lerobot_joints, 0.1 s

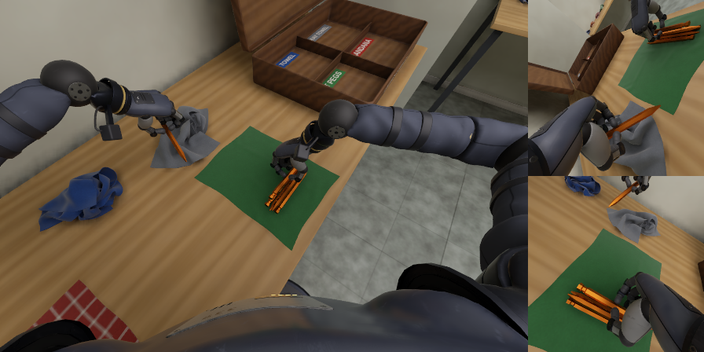R joints 67 52 -82 121 72 -63 27, 413 -115 40, -29 -3 -96, 68 70 -23, 1, tips 18 34 107, 19 56 108, 7 44 68, -10 42 60, -22 40 55. L joints 69 55 -68 105 81 -59 -22, 555 186 119, 19 9 -98, -42 91 0, 1, tips 18 -34 106, 18 -57 108, 6 -43 68, -10 -41 60, -21 -40 55. Torso joints 644. Base. Head -8 58. Camera 119 -9 541, 53 -7 -85, -14 -99 0
{"right_j1.pos": 67.4, "right_j2.pos": 52.0, "right_j3.pos": -82.1, "right_j4.pos": 120.7, "right_j5.pos": 71.7, "right_j6.pos": -62.7, "right_j7.pos": 27.2, "right_grip.pos": 1, "right_thumb_x.pos": 17.5, "right_thumb_y.pos": 33.7, "right_thumb_z.pos": 106.7, "right_index_x.pos": 18.8, "right_index_y.pos": 56.3, "right_index_z.pos": 107.9, "right_middle_x.pos": 6.7, "right_middle_y.pos": 43.9, "right_middle_z.pos": 68.0, "right_ring_x.pos": -10.2, "right_ring_y.pos": 41.7, "right_ring_z.pos": 60.3, "right_little_x.pos": -21.6, "right_little_y.pos": 40.1, "right_little_z.pos": 55.0, "left_j1.pos": 68.9, "left_j2.pos": 54.8, "left_j3.pos": -68.0, "left_j4.pos": 105.2, "left_j5.pos": 81.4, "left_j6.pos": -58.8, "left_j7.pos": -22.4, "left_grip.pos": 1, "left_thumb_x.pos": 17.8, "left_thumb_y.pos": -33.9, "left_thumb_z.pos": 106.1, "left_index_x.pos": 18.4, "left_index_y.pos": -57.0, "left_index_z.pos": 107.9, "left_middle_x.pos": 6.4, "left_middle_y.pos": -43.3, "left_middle_z.pos": 67.7, "left_ring_x.pos": -9.7, "left_ring_y.pos": -40.7, "left_ring_z.pos": 60.5, "left_little_x.pos": -21.2, "left_little_y.pos": -40.3, "left_little_z.pos": 54.7, "t1.pos": 643.9, "forward.pos": 0.0, "left.pos": 0.0, "turn_left.pos": 0.0, "pan.pos": -7.9, "tilt.pos": 57.9}

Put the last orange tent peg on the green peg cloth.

{"right_j1.pos": 66.7, "right_j2.pos": 50.5, "right_j3.pos": -83.0, "right_j4.pos": 120.1, "right_j5.pos": 70.5, "right_j6.pos": -63.4, "right_j7.pos": 27.4, "right_grip.pos": 0, "right_thumb_x.pos": 16.9, "right_thumb_y.pos": 35.8, "right_thumb_z.pos": 105.5, "right_index_x.pos": 19.5, "right_index_y.pos": 52.3, "right_index_z.pos": 105.4, "right_middle_x.pos": 6.7, "right_middle_y.pos": 44.0, "right_middle_z.pos": 68.2, "right_ring_x.pos": -10.3, "right_ring_y.pos": 41.7, "right_ring_z.pos": 59.7, "right_little_x.pos": -21.2, "right_little_y.pos": 40.1, "right_little_z.pos": 55.2, "left_j1.pos": 68.9, "left_j2.pos": 54.7, "left_j3.pos": -68.0, "left_j4.pos": 105.1, "left_j5.pos": 81.4, "left_j6.pos": -58.8, "left_j7.pos": -22.4, "left_grip.pos": 0, "left_thumb_x.pos": 18.0, "left_thumb_y.pos": -35.5, "left_thumb_z.pos": 104.9, "left_index_x.pos": 18.4, "left_index_y.pos": -54.4, "left_index_z.pos": 106.5, "left_middle_x.pos": 6.3, "left_middle_y.pos": -43.3, "left_middle_z.pos": 67.6, "left_ring_x.pos": -9.9, "left_ring_y.pos": -41.0, "left_ring_z.pos": 60.4, "left_little_x.pos": -20.9, "left_little_y.pos": -39.8, "left_little_z.pos": 54.9, "t1.pos": 644.0, "forward.pos": 0.0, "left.pos": 0.0, "turn_left.pos": 0.0, "pan.pos": -7.9, "tilt.pos": 57.8}
